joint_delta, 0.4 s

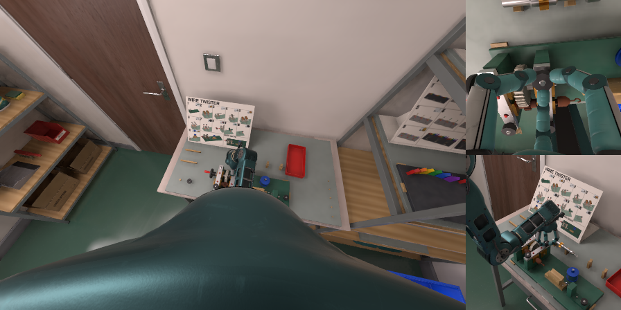R joints 6 6 96 32 -78 126, 460 16 122, 0 0 -100, -68 -74 0, 22, tips 0 -20 151, 16 9 150, -17 10 151. Torso joints 834. Base. Camera 96 5 912, 50 3 -87, 7 -100 0

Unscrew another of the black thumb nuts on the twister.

R519574399584286175502t500532479i463478468m538478467 B500500500
